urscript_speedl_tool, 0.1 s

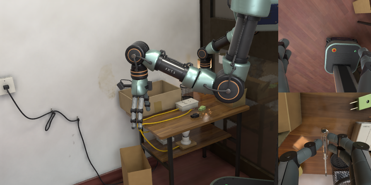R 337 712 1814, 0 100 0, -82 0 -58, 8, tips 0 -13 145, 12 13 146, -12 12 146. L -26 500 1074, 0 100 0, 29 0 96, 126, tips 0 75 145, 12 -74 147, -12 -74 147. Camera 781, -3 36 93, 100 8 0

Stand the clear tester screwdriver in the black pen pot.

speedl(in_tool([-0.066, -0.067, -0.038, 0.17, -0.09, -0.25]), a=5) # right
rq_move(255) # right
set_thumb([0.000, -0.029, 0.014]) # right
set_index([0.000, 0.014, 0.007]) # right
set_middle([0.000, 0.023, 0.008]) # right
speedl(in_tool([0.000, 0.000, 0.000, 0.00, 0.00, 0.00]), a=5) # left
rq_move(0) # left
set_thumb([0.000, 0.000, 0.000]) # left
set_index([0.000, 0.000, 0.000]) # left
set_middle([0.000, 0.000, 0.000]) # left
